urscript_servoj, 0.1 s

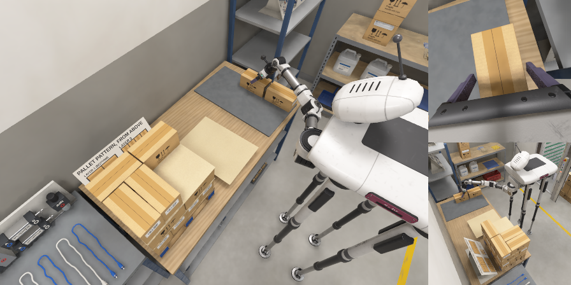R joints 78 76 -67 59 -102 70 -22, 786 -517 971, 57 -3 -82, -5 -100 1, 110. Torso joints 687. Base. Camera 239 700 2081, 34 -45 -83, -80 -60 0
servoj([1.3534, 1.3320, -1.1690, 1.0322, -1.7749, 1.2138, -0.3870])
rq_move(0)
set_torso([0.687])
set_base([0.000, 0.000, 0.0000])

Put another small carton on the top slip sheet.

servoj([1.3525, 1.3322, -1.1694, 1.0323, -1.7752, 1.2137, -0.3862])
rq_move(44)
